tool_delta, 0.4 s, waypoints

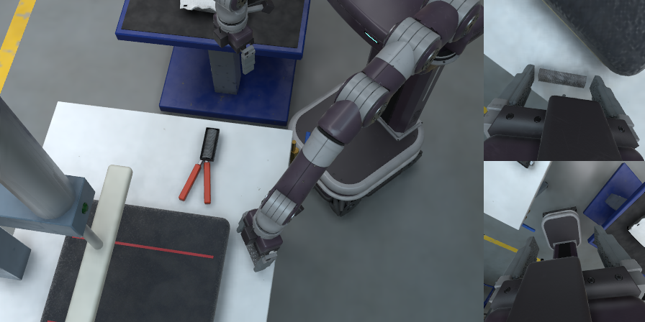R -65 1183 824, 0 100 0, -59 0 81, 94. L -33 1345 381, -29 95 -12, -39 0 92, 94. Camera 1375, -4 91 41, 100 4 0

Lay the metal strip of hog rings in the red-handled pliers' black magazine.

R500500500500500500500 L499500504500500500500
